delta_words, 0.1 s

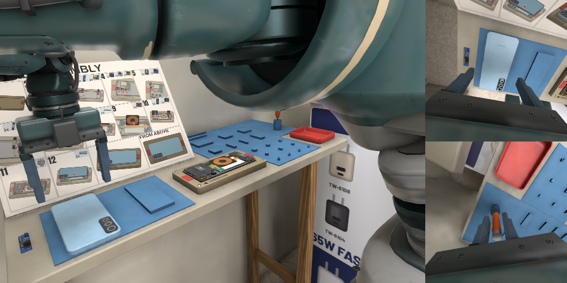R 209 188 908, 0 100 0, -21 0 -98, 27. L -244 197 414, 0 100 0, 80 0 61, 92. Base. Camera 271, -2 31 95, 100 6 0

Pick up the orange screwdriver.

R down 7 away 2 L right 0
